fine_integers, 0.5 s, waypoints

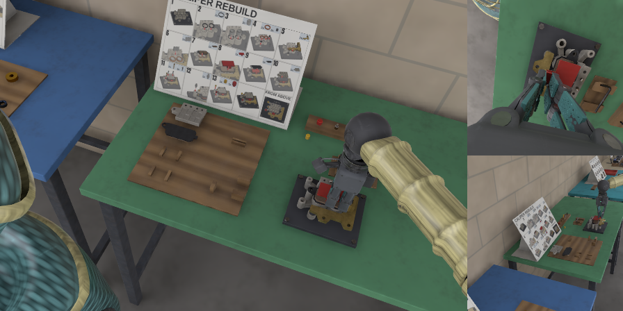R 636 -361 102, 0 -1 -100, 99 15 -1, 9. Base. Camera -6 -359 971, 57 24 -78, 46 -88 7
63596,-36139,10219,20477,23818,-119,898,0,0,0

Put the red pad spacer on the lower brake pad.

63514,-36085,9070,20525,23664,18,0,-1,3,1
